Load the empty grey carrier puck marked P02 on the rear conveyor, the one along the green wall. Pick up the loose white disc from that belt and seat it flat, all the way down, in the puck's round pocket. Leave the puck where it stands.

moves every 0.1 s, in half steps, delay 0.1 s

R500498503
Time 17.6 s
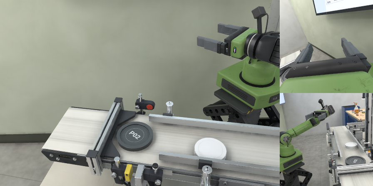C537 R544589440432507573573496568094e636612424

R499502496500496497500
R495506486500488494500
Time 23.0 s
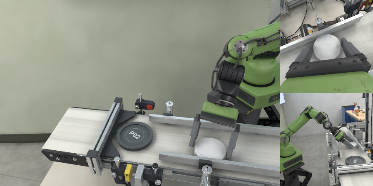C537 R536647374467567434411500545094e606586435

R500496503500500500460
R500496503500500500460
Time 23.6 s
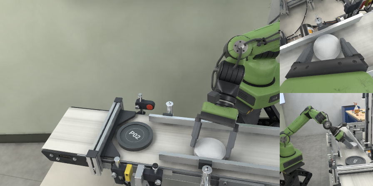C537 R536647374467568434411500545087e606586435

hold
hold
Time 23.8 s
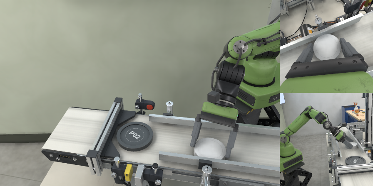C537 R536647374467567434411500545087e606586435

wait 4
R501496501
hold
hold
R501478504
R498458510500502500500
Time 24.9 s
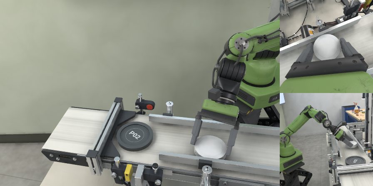C537 R536643374466567434411500545087e607584437

R446434538499532499500
R421452544500536500500
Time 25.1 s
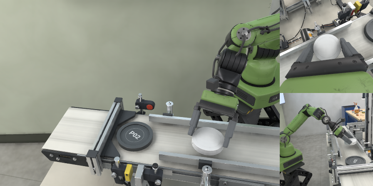C537 R533636377462567437415500552087e608581440

R406476545500538500500
R399490543499538501500
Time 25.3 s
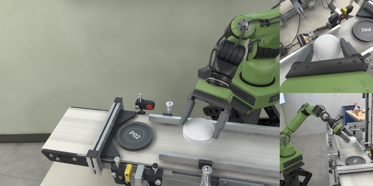C537 R526631381454568442422500563087e606580441

R399500543499538501500
R403504545500536500500
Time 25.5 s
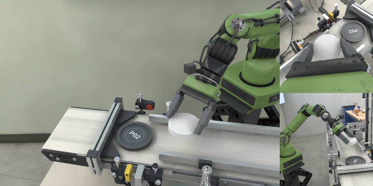C537 R515630386447568449431501573087e601581440

R417508540500530500500
R436506531499524501500
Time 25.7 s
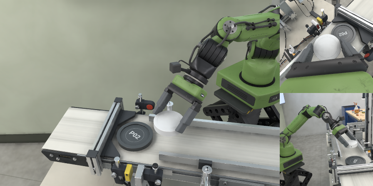C537 R505631390440568457442501581087e596584440

R459504521500518503500
R480500513501510501500
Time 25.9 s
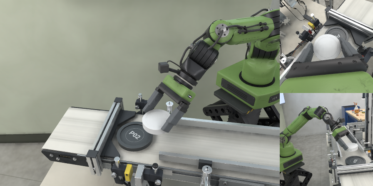C537 R498632393437568462449501586087e591586440

R493498507
R498496504
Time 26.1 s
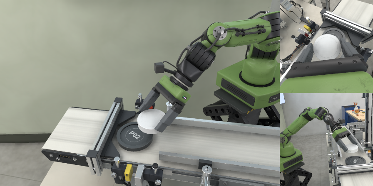C537 R495633394435567465453500588087e590587439

hold
hold
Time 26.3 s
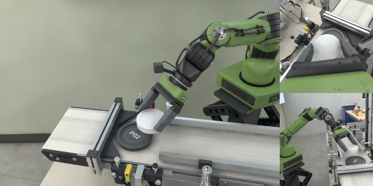C537 R495633395435568466453500588087e590587439

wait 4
R504496502
hold
hold
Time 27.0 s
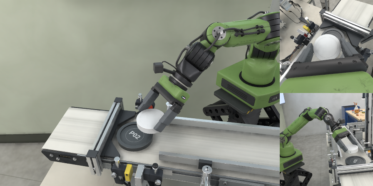C537 R495633395435568466453500588087e590587439

R500496503
R489496502
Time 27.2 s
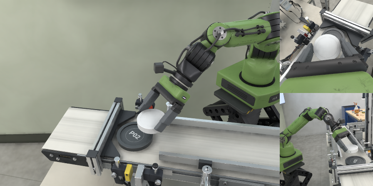C537 R495633395435567466453500588087e590587439

R469500501
R449508503499500501500
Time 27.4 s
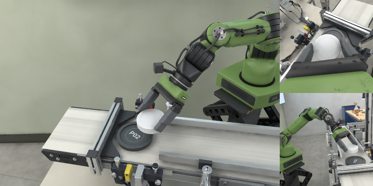C537 R494633394435567466453500588087e589588439

R435522502
R442530501
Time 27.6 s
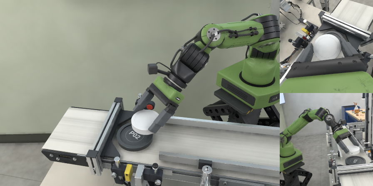C537 R489634394435567466453500588087e583590441

R466534501
R490528501
